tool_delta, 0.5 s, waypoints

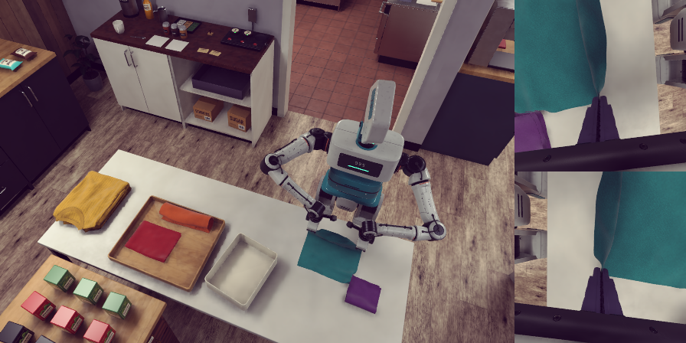R 289 1643 965, 7 98 16, -39 18 -90, 2. L 513 1645 866, 7 98 17, 40 -19 90, 2. Base. Camera 1721, 0 77 64, 100 1 0

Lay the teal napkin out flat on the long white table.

R499605492519500500501 L500398492481500500501 B500500500
